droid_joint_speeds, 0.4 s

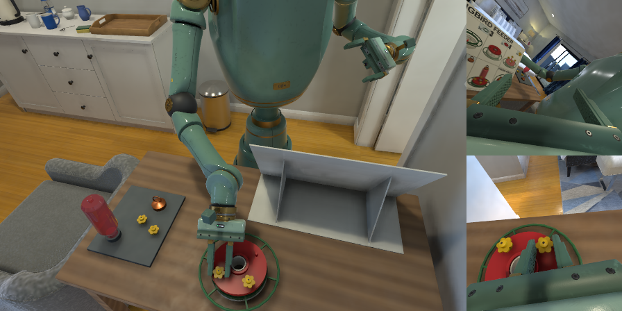R joints 30 20 -30 65 3 -53 -109, 622 -322 58, 73 -27 -63, -34 -94 1, 29. L joints -42 22 30 132 -78 93 -80, 205 222 306, 30 -95 8, -80 -20 57, 110. Torso joints 428. Base. Camera 926 -321 715, -71 13 -69, 23 97 -6

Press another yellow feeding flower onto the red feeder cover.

[-0.03, 0.03, 0.03, 0.15, 0.08, -0.13, -0.02, 0.81, -0.01, 0.00, 0.01, 0.00, 0.01, 0.01, -0.02, 0.00, 0.000, 0.000, 0.000, 0.000]
